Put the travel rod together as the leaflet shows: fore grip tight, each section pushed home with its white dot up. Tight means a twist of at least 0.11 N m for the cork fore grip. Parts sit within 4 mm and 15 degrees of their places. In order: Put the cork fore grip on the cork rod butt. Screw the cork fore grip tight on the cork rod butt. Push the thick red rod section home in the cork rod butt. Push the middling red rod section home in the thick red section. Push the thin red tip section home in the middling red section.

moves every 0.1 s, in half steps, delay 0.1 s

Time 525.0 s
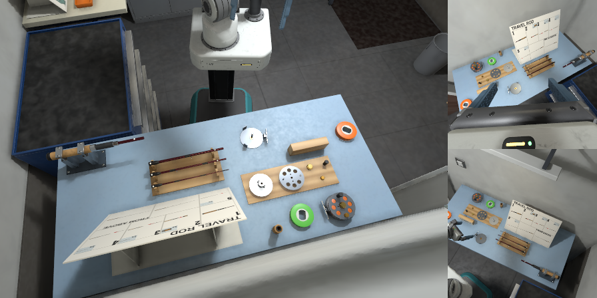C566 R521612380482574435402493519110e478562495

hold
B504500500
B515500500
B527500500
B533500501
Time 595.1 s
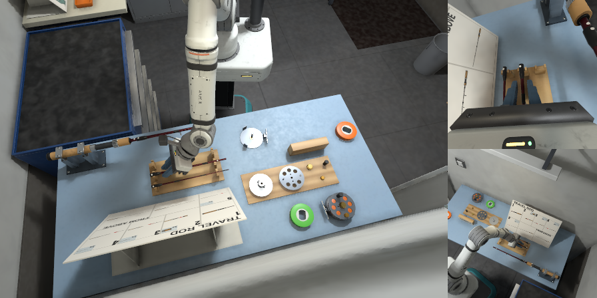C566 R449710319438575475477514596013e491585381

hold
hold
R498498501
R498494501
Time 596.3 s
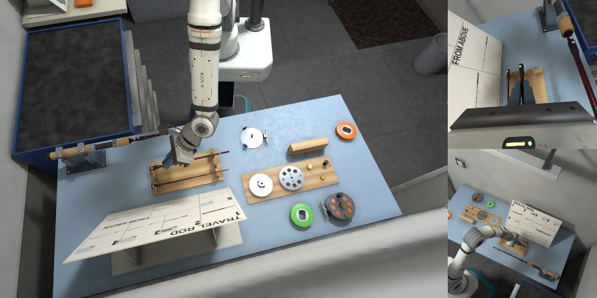C566 R454697323439574472477518596005e493576392

R564450563485500496500
R576458574483502497500
R579468579483502497500
R578480577485500496500
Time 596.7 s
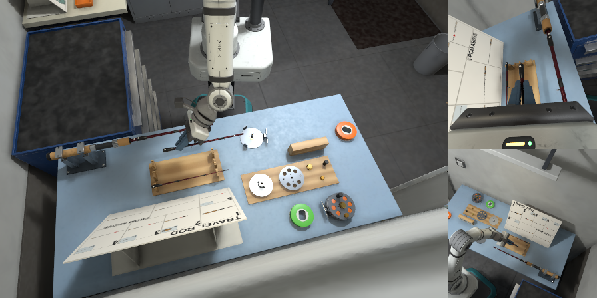C566 R468688337441572464478529593005e500566408

R567490568487500495500
R555498557491500497500
R541502542493500497500
R529502528494500499500
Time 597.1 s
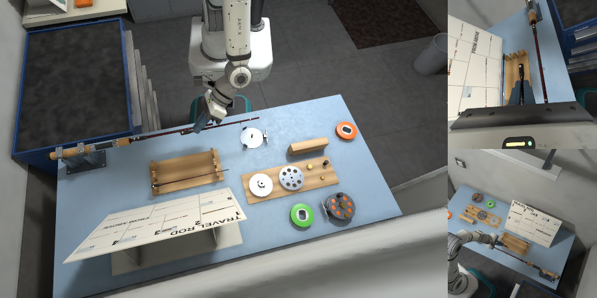C566 R479686349442570458478537590005e505563417

R517502517
hold
hold
hold
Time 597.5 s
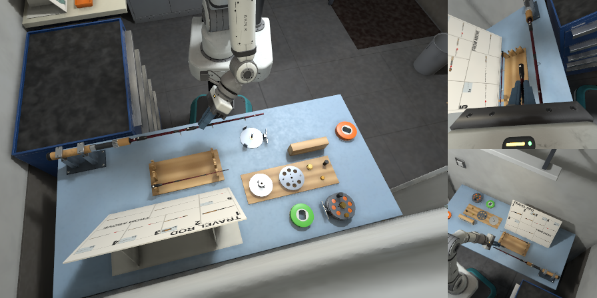C566 R481687351442569457479538590005e506562418

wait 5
R508500501
R518502505
R532504512503500500500
R546508517
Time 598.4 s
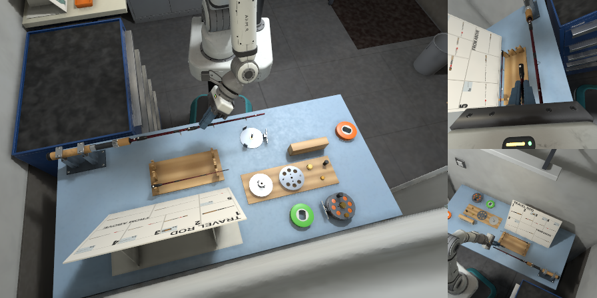C566 R484687351442569457479538590005e507563418

R562512523504500499500
R573516524506500501500
R573518527506500501500
R563520527506500501500
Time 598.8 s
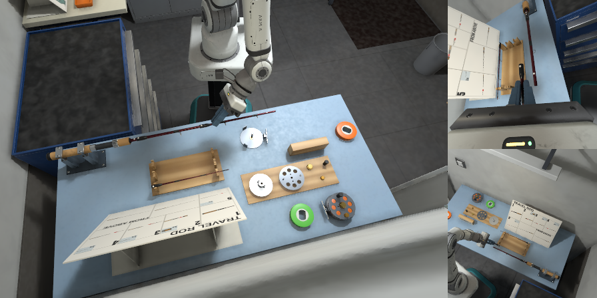C566 R496689356442570459478535591005e515564417

R547526526504500499500
R530528523
R514528520502500499500
R503524515
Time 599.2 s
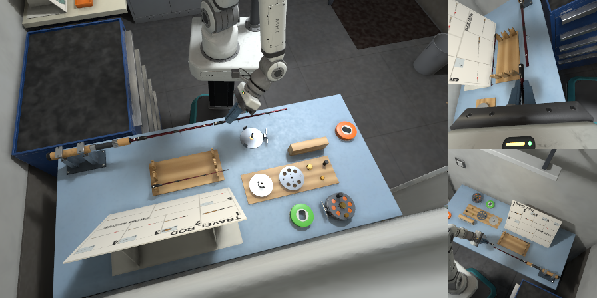C566 R505694361441571461478533592005e521566414

R498518511
R499512506
hold
hold
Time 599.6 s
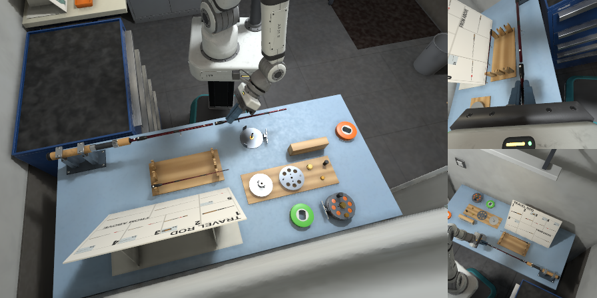C566 R505698363442571461478533592005e523568412

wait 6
R498500501
R494498499
R492496499
R489498498
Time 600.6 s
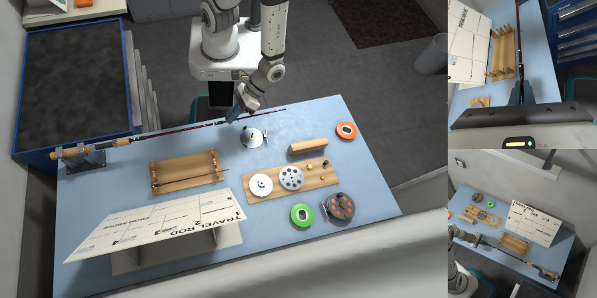C566 R504697363442571461478533592005e522567412

R489500498
R489500498
R488498496
R485500496
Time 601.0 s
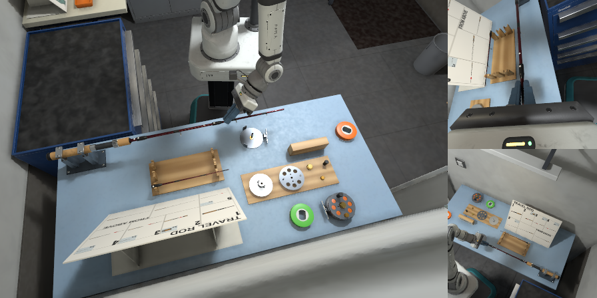C566 R502697362442571461478533592005e520567412

R486500498
R489500498
R489498498
R488500496
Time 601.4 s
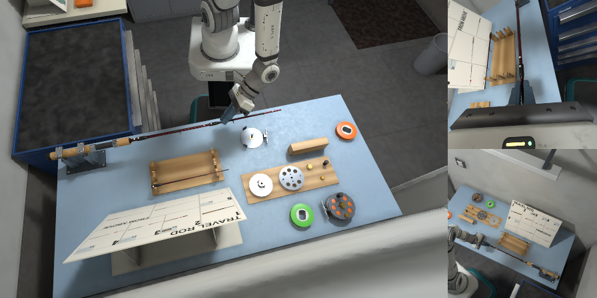C566 R499697362442571461478533592005e519567412

R488500496
R488500496
R488498496
R486498498
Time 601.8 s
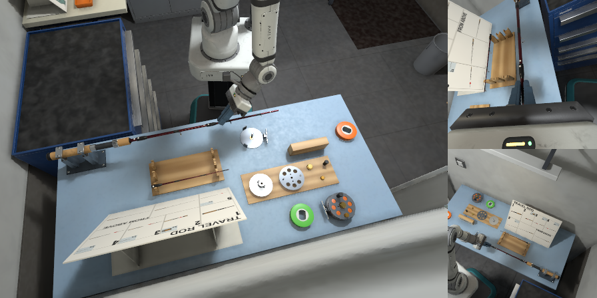C566 R497697361442571461478533592005e518567411

R485500496
R499500498
hold
hold
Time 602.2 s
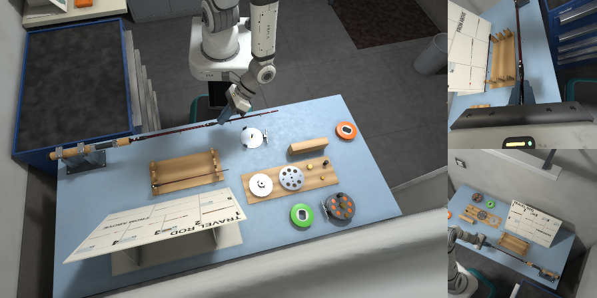C566 R497697361442572461479532592005e518567411

hold
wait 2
R500500500
R503500500
hold
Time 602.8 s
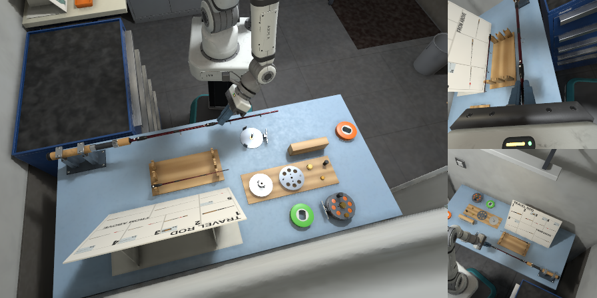C566 R497697361442571461479532592005e518567411

hold
R503498500498498501514
hold
hold
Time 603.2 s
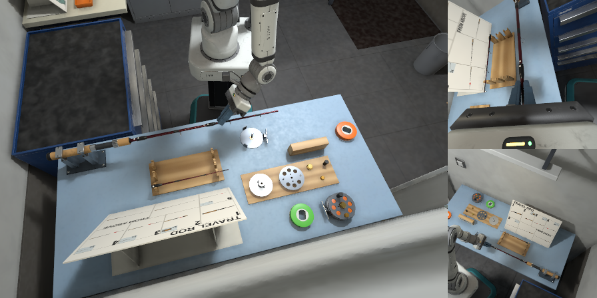C566 R497697361442571461478533592014e518567411

R500500500500500500500
R500500500
R502498503
R505492504
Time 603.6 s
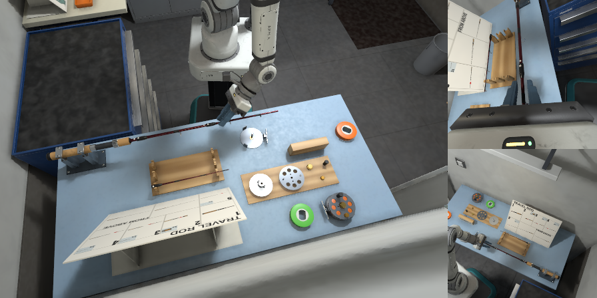C566 R498697361442571461478533592019e518567411

R510486508
R513482508
R515480507
R511478502
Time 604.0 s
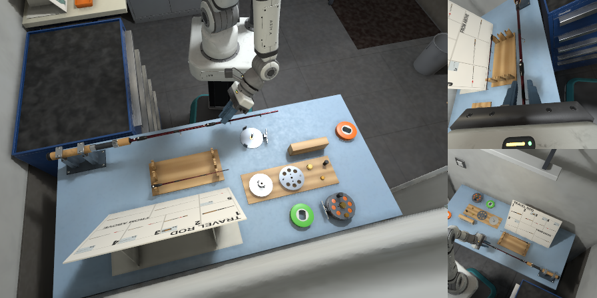C566 R500694363442571461478533592019e518565416

R496478488502500499500
R483480473500500497500
R461488451499498496500
R445496436499498496500
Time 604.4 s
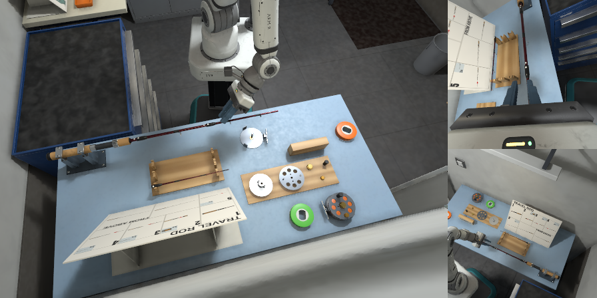C566 R497690358443572461478533592019e513563417

R428504418501498494500
R419508408501498494500
R414512404499498496500
R416514405499498496500
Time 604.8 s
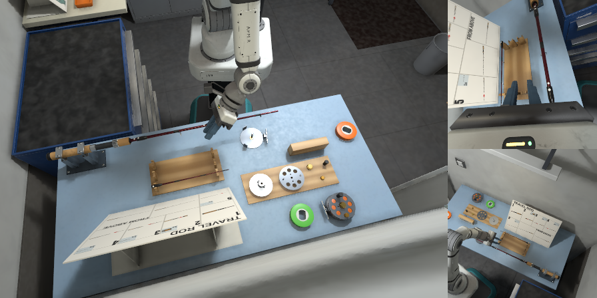C566 R482692340446575461479533592019e505566408

R420518410499498496500
R423520415499498496500
R432522423
R441522434499498498500
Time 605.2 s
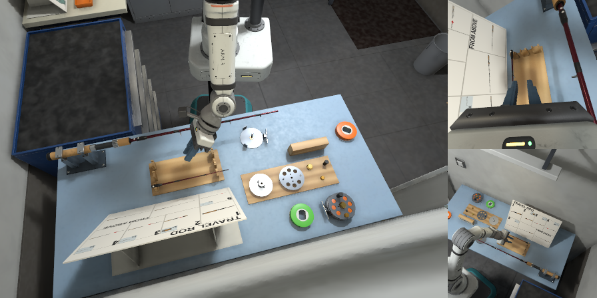C566 R467696323449576460479534592019e497572397

R453522447
R464518459499498498500
R475512471
R485506481
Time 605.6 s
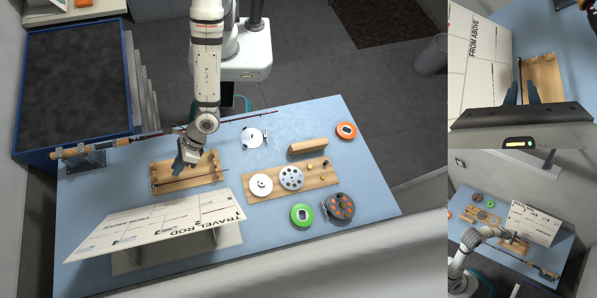C566 R459700314450577460478534592019e493577390

R493502493500500500500
R499500498
R500500500
hold
hold
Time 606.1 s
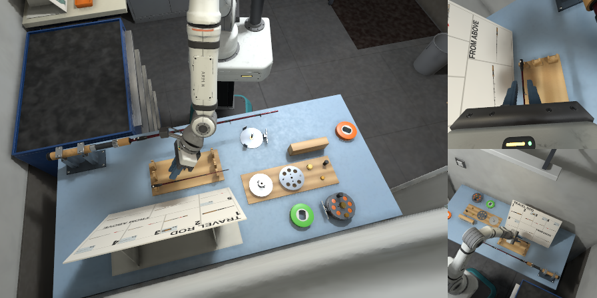C566 R458700313450577460478534592019e492578390

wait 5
R497504500
R494508495
R489516491
R484524487
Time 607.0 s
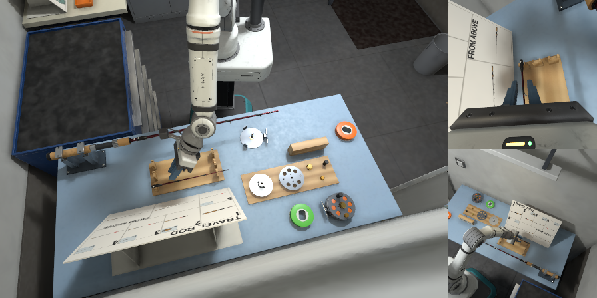C566 R457702312450577460478534592019e491579388

R481528487
R480528485
R482524485
R485522489
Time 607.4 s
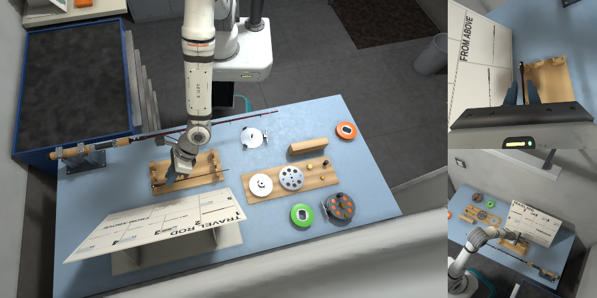C566 R453708309450577460478534592019e489584383

R490514492
R492510496
hold
hold
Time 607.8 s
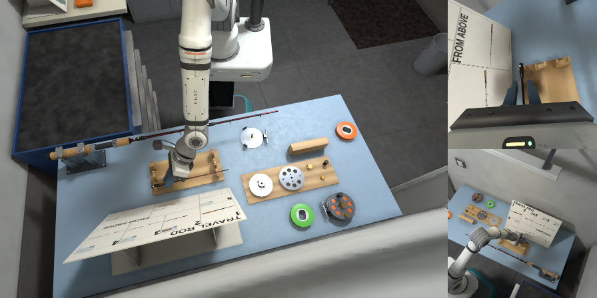C566 R452710308450577460478534592019e488586381

hold
hold
hold
R500500500500500500480
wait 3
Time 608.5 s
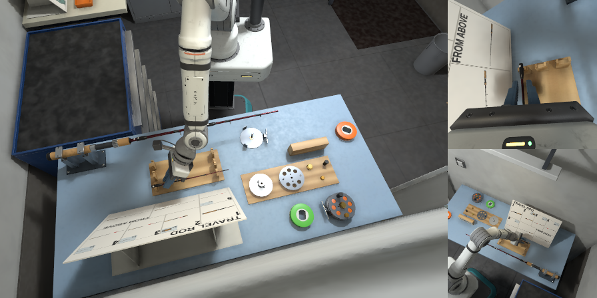C566 R452710308450577460478534592008e488586381

hold
hold
R500496500
R500492500
R500486500
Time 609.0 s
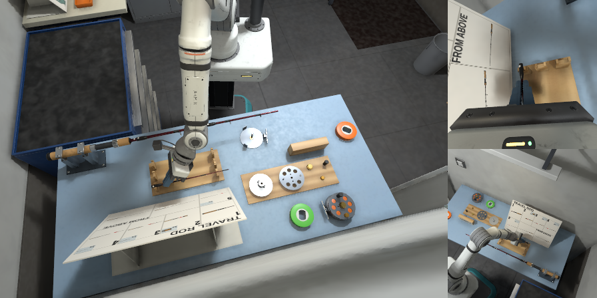C566 R452710308450577460478534592003e488585382

R500480500
R505472504
R513464508
R529458517497500500500
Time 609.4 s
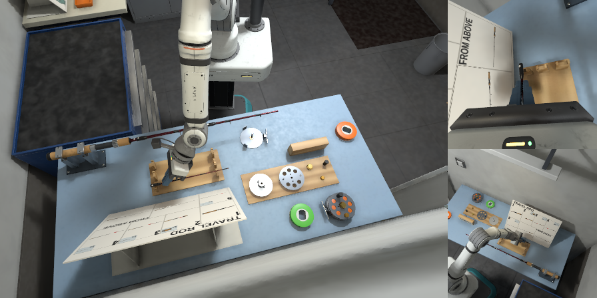C566 R452705308450577460478534592003e489582385

R544456528
R564456539494500499500
R580458549494500499500
R598460561493500497500
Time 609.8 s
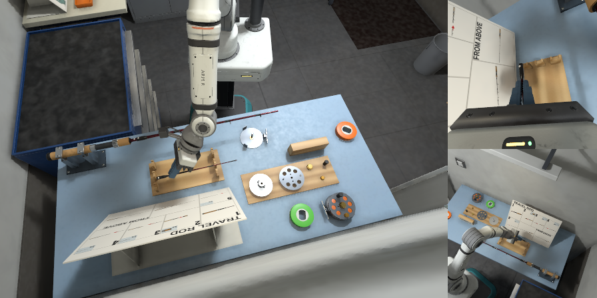C566 R462697314451576457478537590003e495574394

R611464569493500497500
R619466573491500497500
R622470573491500497500
R622474573493500497500
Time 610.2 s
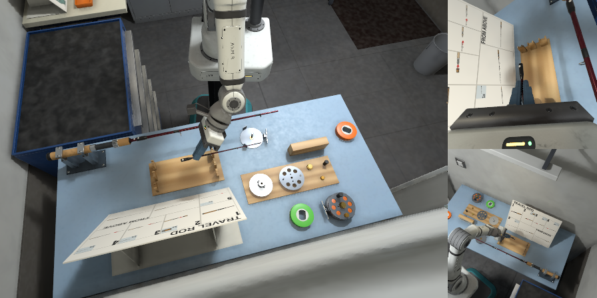C566 R484689328452574453479543588003e506566408

R623478575493500497500
R623484575493500497500
R624492577493500497500
R624498577495500496500
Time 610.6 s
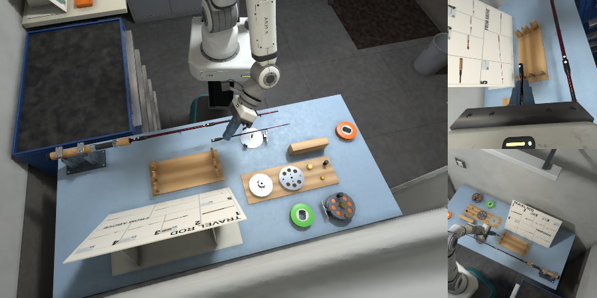C566 R508685343453572449479548585003e515563419

R626502576495500496500
R621502572495500496500
R613502567496500498500
R597502559496500498500
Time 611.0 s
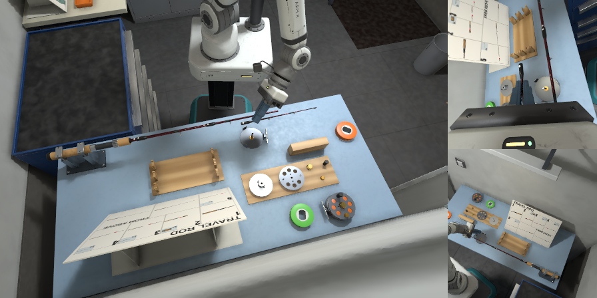C566 R532685358454570445480552583003e526564425

R580504549
R561504535499502498500
R540502523
R524500513500500500500
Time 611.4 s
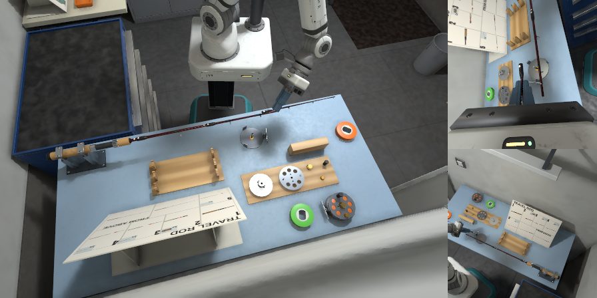C566 R547685367454569444481554582003e533565428

R509500506
hold
hold
hold
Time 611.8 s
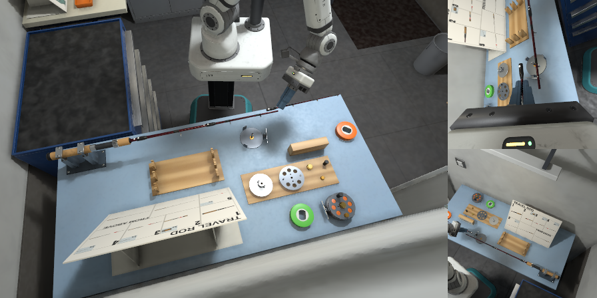C566 R549685368454569444480553582003e533566429

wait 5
R507502503
R516506506
R532510512
R546514517
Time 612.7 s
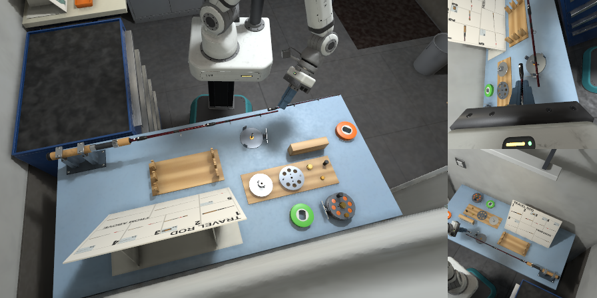C566 R552686370454569444480553582003e536567428

R554522521
R554528521
R544534521502500499500
R531534520
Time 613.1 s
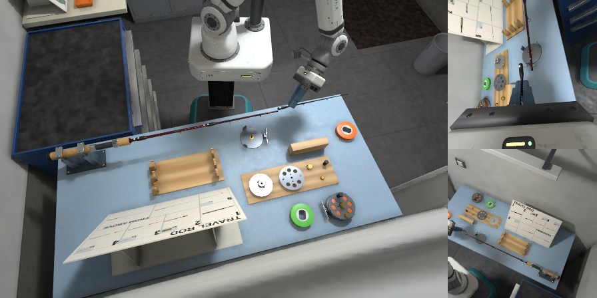C566 R562691374454569444480553582003e545571428

R514532517
R504528512
R499522508
R498512504
